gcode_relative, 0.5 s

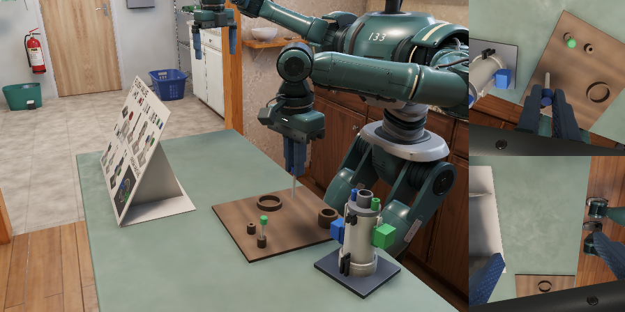R 473 -220 333, 0 1 -100, -97 -24 0, 110. L 507 315 192, -4 -1 -100, 21 -98 0, 15. Base. Camera 887 956 546, -34 -85 -40, -93 38 -3

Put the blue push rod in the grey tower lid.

T2 G91 G1 X-58.9 Y76.5 Z52.0 A-0.3 B2.5 C-1.5 S0.0
